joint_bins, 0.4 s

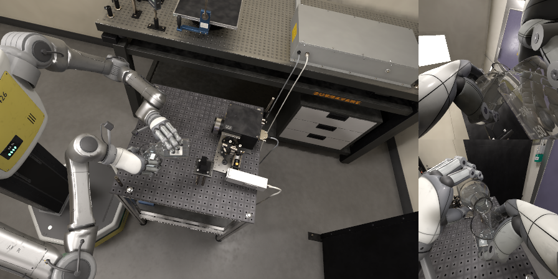R joints 55 25 -79 134 5 -106 141, 498 75 156, 29 57 -77, 89 -45 0, 61, tips 12 12 134, 26 88 136, 7 91 135, -11 88 131. L joints 15 43 -21 117 -164 -8 -155, 586 84 235, 76 -62 -20, -6 24 -97, 58, tips 12 -8 134, 25 -80 135, 7 -85 135, -11 -85 131. Torso joints 705. Camera 686 -257 961, 1 49 -87, 98 18 12

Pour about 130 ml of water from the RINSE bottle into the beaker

128 128 128 128 128 128 128 114 128 128 128 128 128 128 128 128 128 128 128 128 127 127 128 127 126 123 125 106 128 128 128 128 128 128 128 128 128 128 128 128 128
